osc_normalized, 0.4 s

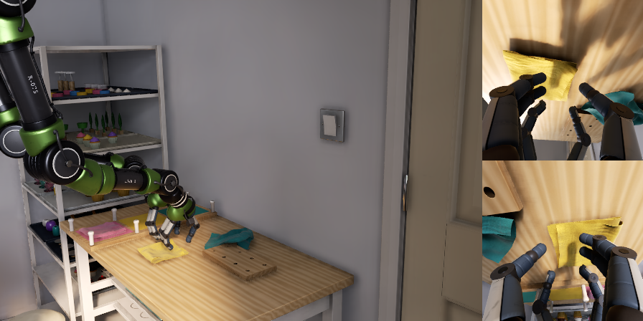R 549 -57 825, 2 26 -97, -100 6 0, 50, tips 0 -34 145, 12 33 146, -12 33 146. L 550 20 830, 1 -26 -97, 100 4 0, 50, tips 0 34 146, 12 -33 147, -12 -33 146. Base. Camera -134 -1303 1383, 59 78 -21, 80 -60 -3

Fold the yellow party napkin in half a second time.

[-0.026, -0.001, 0.015, 0.006, -0.018, -0.014, 0.20, 0.000, 0.000, 0.000, 0.000, 0.000, 0.000, 0.000, 0.000, 0.000, -0.031, 0.026, 0.040, 0.000, 0.000, 0.000, 0.20, 0.000, 0.000, 0.000, 0.000, 0.000, 0.000, 0.000, 0.000, 0.000, 0.000, 0.000, 0.000]
